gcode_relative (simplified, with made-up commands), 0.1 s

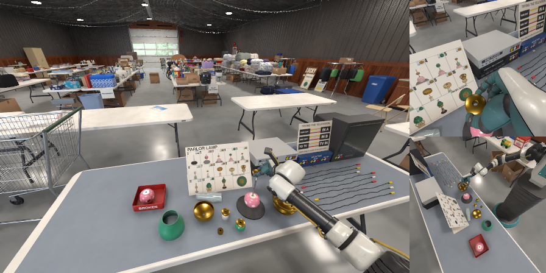R 521 -516 1015, 56 32 -77, 49 -87 0, 23, tips 15 20 124, 15 71 125, 6 45 62, -10 42 56, -22 42 51. Base. Camera 80 -43 1530, 81 -35 -47, -40 -92 0

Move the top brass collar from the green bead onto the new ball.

G91 G1 X1.3 Y-1.7 Z-9.0 A0.0 B0.0 C0.0 S7.5
